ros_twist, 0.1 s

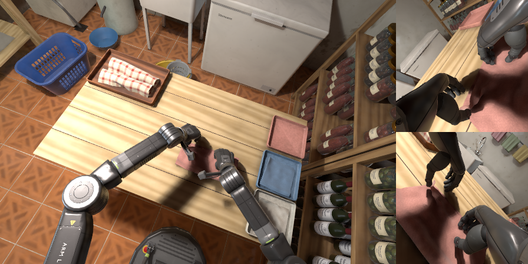R 628 -5 16, 4 1 -100, 94 33 4, 24, tips 15 27 124, 21 66 125, 4 66 125, -12 67 122, -27 69 109. L 664 139 26, -5 2 -100, -86 50 5, 40, tips 14 -19 125, 21 -74 126, 4 -74 125, -13 -75 122, -27 -77 109. Base. Camera 377 81 858, 39 5 -92, 35 -93 9

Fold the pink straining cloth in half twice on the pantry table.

right_twist: {linear: {x: -0.010, y: 0.007, z: -0.010}, angular: {x: 0.00, y: 0.00, z: 0.00}}
right_gripper: {position: 0.024}
right_thumb: {thumb_x: 0.000, thumb_y: 0.000, thumb_z: 0.000}
right_index: {index_x: 0.000, index_y: 0.000, index_z: 0.000}
right_middle: {middle_x: 0.000, middle_y: 0.000, middle_z: 0.000}
right_ring: {ring_x: 0.000, ring_y: 0.000, ring_z: 0.000}
right_little: {little_x: 0.000, little_y: 0.000, little_z: 0.000}
left_twist: {linear: {x: -0.007, y: -0.009, z: 0.006}, angular: {x: -0.01, y: 0.06, z: -0.36}}
left_gripper: {position: 0.041}
left_thumb: {thumb_x: 0.000, thumb_y: 0.000, thumb_z: 0.000}
left_index: {index_x: 0.000, index_y: 0.000, index_z: 0.000}
left_middle: {middle_x: 0.000, middle_y: 0.000, middle_z: 0.000}
left_ring: {ring_x: 0.000, ring_y: 0.000, ring_z: 0.000}
left_little: {little_x: 0.000, little_y: 0.000, little_z: 0.000}
cmd_vel: {linear: {x: 0.000, y: 0.000}, angular: {z: 0.00}}
